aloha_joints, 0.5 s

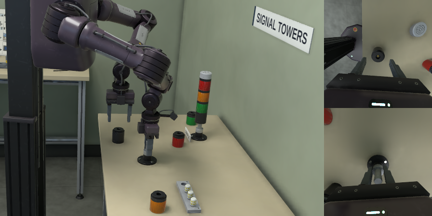R joints 73 13 -112 94 -65 -19 -24, 360 -14 804, 0 0 -100, 24 -97 0, 31. L joints 71 43 -113 133 -72 -34 98, 229 144 861, 0 0 -100, 98 19 0, 68. Torso joints 799. Base. Camera 382 -1548 1538, 1 94 -34, 100 2 8
[1.248, 0.753, -1.977, 2.324, -1.252, -0.600, 1.714, 0.62, 1.273, 0.234, -1.952, 1.640, -1.138, -0.323, -0.427, 0.28, 0.799, 0.000, 0.000, 0.000]

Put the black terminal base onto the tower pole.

[1.246, 0.753, -1.978, 2.322, -1.250, -0.601, 1.712, 0.62, 1.109, 0.283, -1.755, 1.607, -1.265, -0.456, 0.640, 0.00, 0.799, 0.000, 0.000, 0.000]
